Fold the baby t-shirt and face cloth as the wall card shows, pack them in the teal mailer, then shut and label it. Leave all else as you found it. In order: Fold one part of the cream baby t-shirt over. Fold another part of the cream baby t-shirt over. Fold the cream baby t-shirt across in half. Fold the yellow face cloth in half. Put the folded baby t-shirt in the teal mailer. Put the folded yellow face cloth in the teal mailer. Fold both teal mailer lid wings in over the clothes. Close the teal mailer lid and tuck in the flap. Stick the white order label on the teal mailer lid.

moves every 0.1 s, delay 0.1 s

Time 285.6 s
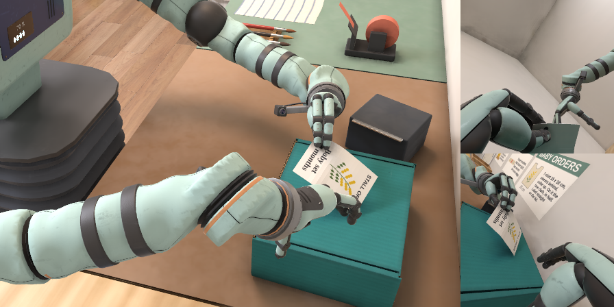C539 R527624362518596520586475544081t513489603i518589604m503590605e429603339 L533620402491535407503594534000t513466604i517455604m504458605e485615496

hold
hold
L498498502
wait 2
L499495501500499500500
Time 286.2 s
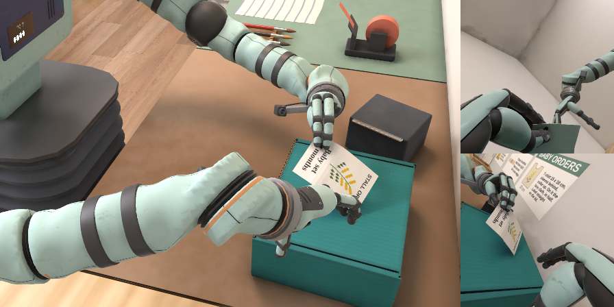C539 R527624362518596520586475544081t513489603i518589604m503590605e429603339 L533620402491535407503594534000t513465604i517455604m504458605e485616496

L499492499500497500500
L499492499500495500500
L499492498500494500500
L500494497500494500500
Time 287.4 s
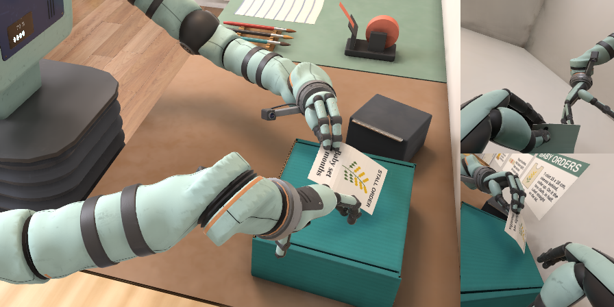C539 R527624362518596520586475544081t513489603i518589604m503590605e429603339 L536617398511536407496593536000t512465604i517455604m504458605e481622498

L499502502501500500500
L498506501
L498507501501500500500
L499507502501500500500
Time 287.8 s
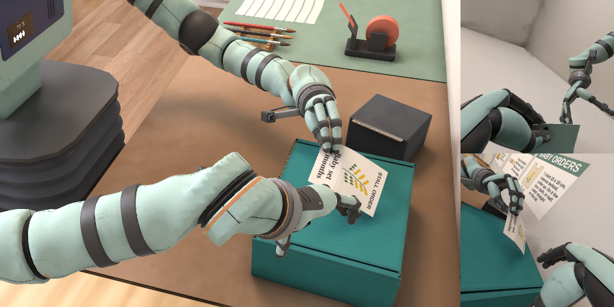C539 R527624362518596520586475544081t513489603i518589604m503590605e429603339 L536619398511537408496593536000t512465604i517455604m504458605e481622498

L499507503502500500500
L498505504502501500500
L497504505502501500500
L496504506503500500500
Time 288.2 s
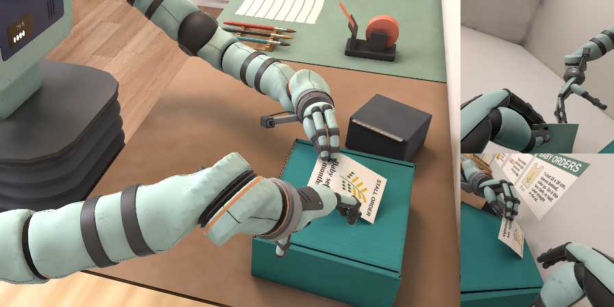C539 R527624362518596520586475544081t513489603i518589604m503590605e429603339 L535623398511539408496592539000t512465604i517455604m504458605e480622499

L496504506503500500500
L496504506503500500500
L497504506503500500500
L497505505503501501500
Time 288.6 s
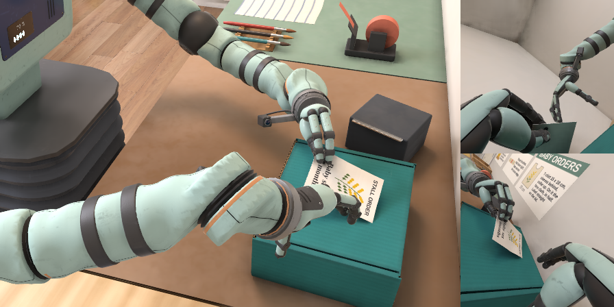C539 R527624362518596520586475544081t513489603i518589604m503590605e429603339 L534625400511543410496590543000t512465604i517455604m504458605e480623502

L497505505504500501500
L498505505504500500500
L498505504503500500500
L498503503502500500500e499501499
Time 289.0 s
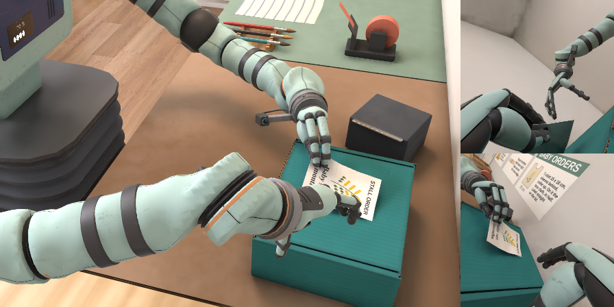C539 R527624362518596520586475544081t513489603i518589604m503590605e429603339 L533629402510548413495588548000t512465604i517455604m504458605e481623505

L498501502502500500500e499501498
hold
L499498502
hold
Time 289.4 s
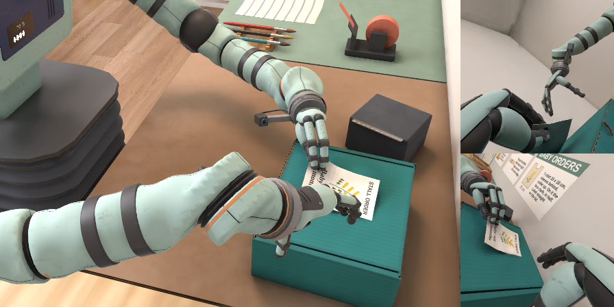C539 R527624362518596520586475544081t513489603i518589604m503590605e429603339 L533630402510550414494586550000t512465604i517455604m504458605e481624505

R500498502500501500500t500503501i500494501m500496500
R502499505500504501500t500508501i500488501m500491500
R505500509501506502500t500511501i500485501m500487500 L499498501
R508500512502508503500t500512500i500488500m500487500
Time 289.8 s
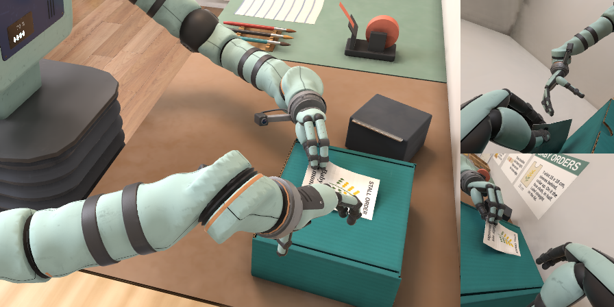C539 R528624363517596520588476541079t513492604i518583605m503586605e429603339 L533630403510551414494586550000t512465604i517455604m504458605e481624506

R509500515502511504500t500511500i500488500m500487500
R510500517502512504500t500512500i500495500m500489500
R511500517502513504500t500506500i500495500m500495500
R512501517503514504500t500505500m500496500
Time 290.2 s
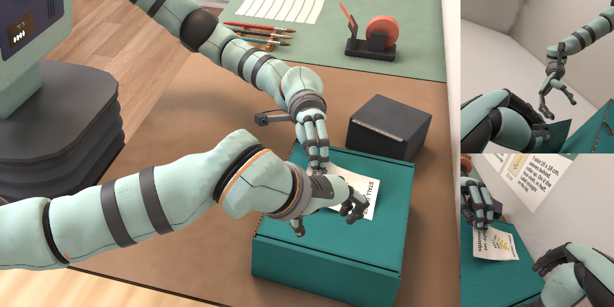C539 R532625369515597521594480527049t513507605i518568605m503570605e433602341 L533630403510551414494586550000t512465604i517455604m504458605e481624506

R512501518503514504500t500502500m500499500
R512501518503513504500t501511499i499493499m500496500
R512501518502513504500t500501500i500499500m500500501
R511501518502513503500t500510498i500494499m500496499
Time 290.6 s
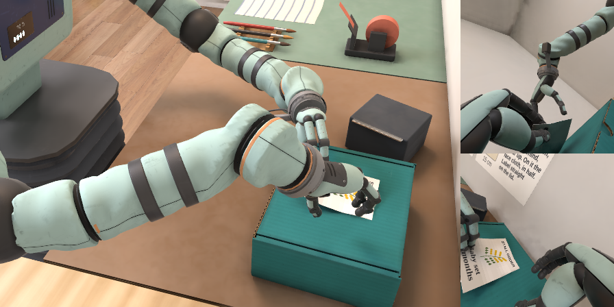C539 R537626375513597522599485508042t513511605i518566605m503567605e439601346 L533630403510551414494586550000t512465604i517455604m504458605e481624506

R510502517502512503500t499497500i500503500m500501500
R508502515502510503500
R507502513502508502500t500495501m500502501
R505502510501505501500
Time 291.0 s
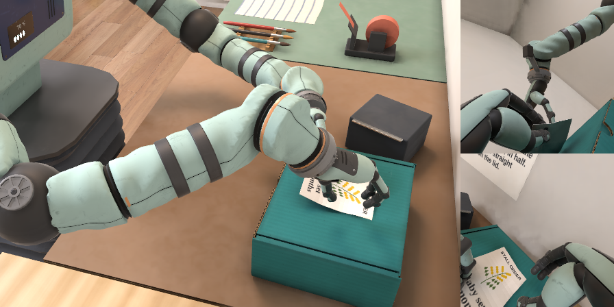C539 R542628383511597524599492487037t512516604i518564605m503565605e445601352 L533630403510550414494586550000t512465604i517455604m504458605e481624506

R503503508500503501500
R502504507500502501500
R501506506
R500508504
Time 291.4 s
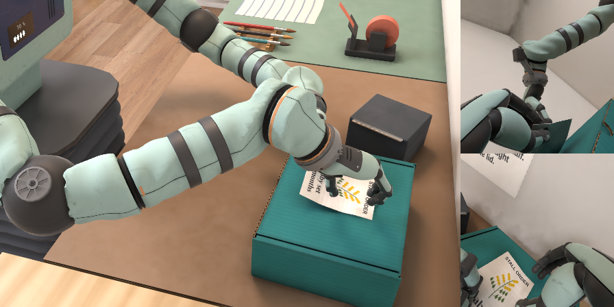C539 R544630387511596524598494481040t513513605i518565605m503566606e448601355 L533630403510550414494586550000t512465604i517455604m504458605e481624506

R499508504
R499508503
R499507502
R499504501
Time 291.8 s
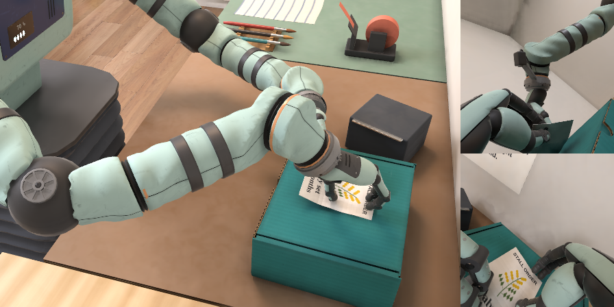C539 R545634388511597524598494481040t513513605i518565605m503566606e448603357 L533630403510550414494586550000t512465604i517455604m504458605e481624506

R499503501
R499502500
R499503500
Rt499500500
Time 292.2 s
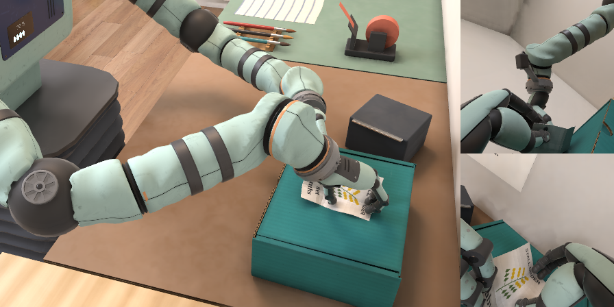C539 R545636389511596524598494481040t514513605i517565605m503566606e447604357 L533630403510551414494586550000t512466604i517455604m504458605e481624505

Rt498500500
hold
Ri500501501m500499500
Lt500495498i500503499m500501499
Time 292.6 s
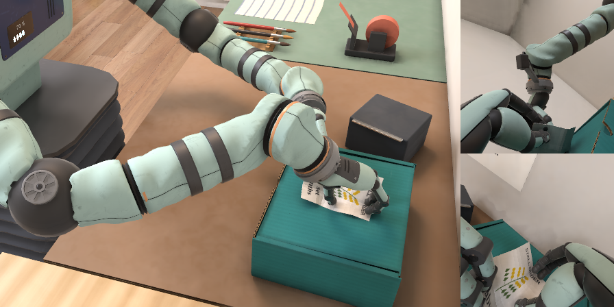C539 R545636389511596524598494481040t514513605i517565605m503566605e447604357 L533630403510551414494586550000t512466604i517455604m504458605e481624505

Rt497500500 Lt500498500i500501500m500501500
R499500500i501501500 Lt500501500i500499500m500499500
L499497502t500501500i500499500m500499500
R499499501 Lt500502500i500498500m500498500
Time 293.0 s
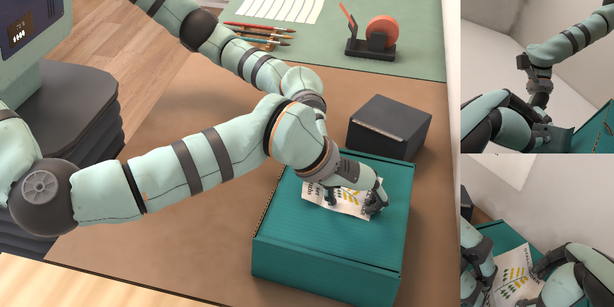C539 R545636388511596524598494481040t512513605i517565606m504566605e447604357 L533630403510550414494586550000t512467604i517455605m503457605e481624505

L499498503t500502500i500497500m500497500
L499498504t500505499i500493500m500492500
L498498506t501509499i500492500m500489500
Rt500501500i499499500 L498498508t502509499
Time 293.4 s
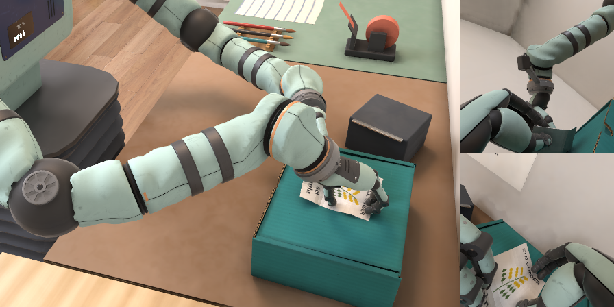C539 R545636389511596524598494481041t512513605i518566606m504565605e447604357 L533630404510551414494586550006t511471604i517451604m503454605e481624506

L497497512t502507500i501496501
Rt501501500m500501500 L497497516t502505500
Rt501500500 L497497517
L497497518t501501500
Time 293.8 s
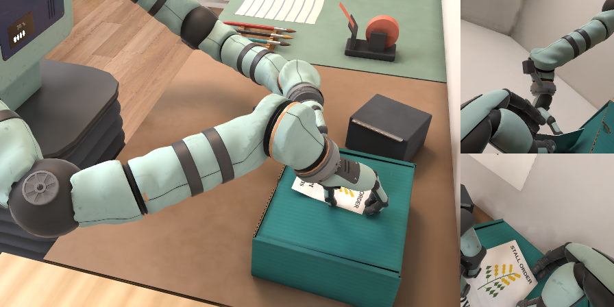C539 R545637389511596524598494481040t512513605i517565606m504565605e447604357 L532630408510551414494586550023t513480604i518445605m503445605e480625512

L497495518500499500500t500499500
L497493518500497500500t500498501
L497490519501494500500
L497488519502492500500t499498501
